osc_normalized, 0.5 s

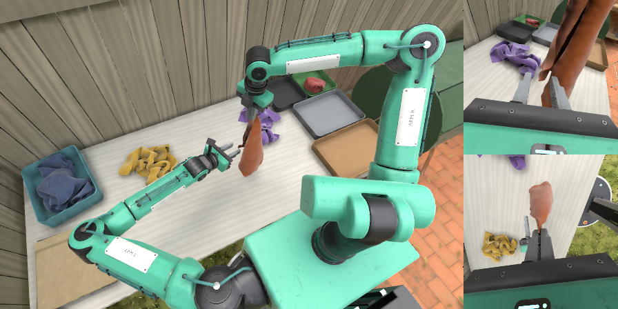R 512 -69 427, 0 0 -100, -94 -34 0, 2. L 537 -21 220, 28 -89 -35, -95 -31 1, 32. Base. Camera 47 252 1067, 47 -25 -85, -44 -90 2

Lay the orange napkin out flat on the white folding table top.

[0.000, 0.000, 0.000, 0.000, 0.000, 0.000, 0.98, 0.036, -0.141, -0.054, -0.002, 0.004, -0.002, 0.60, 0.000, 0.000, 0.000]
